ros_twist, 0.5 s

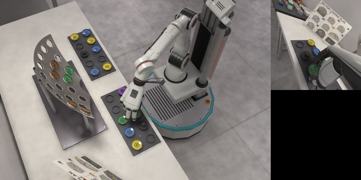R 537 270 886, 1 0 -100, 82 57 0, 46, tips 21 32 176, 34 100 178, 9 100 177, -14 57 88, -30 56 80. Base. Camera 887 903 2254, -26 -47 -84, -88 48 0

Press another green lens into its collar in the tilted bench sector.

twist: {linear: {x: 0.010, y: -0.007, z: 0.067}, angular: {x: 0.01, y: -0.09, z: 0.01}}
gripper: {position: 0.031}
thumb: {thumb_x: 0.000, thumb_y: 0.000, thumb_z: 0.000}
index: {index_x: 0.000, index_y: -0.002, index_z: -0.001}
middle: {middle_x: 0.001, middle_y: -0.004, middle_z: -0.001}
ring: {ring_x: 0.000, ring_y: 0.003, ring_z: -0.010}
little: {little_x: -0.002, little_y: 0.003, little_z: -0.008}
cmd_vel: {linear: {x: 0.000, y: 0.000}, angular: {z: 0.000}}
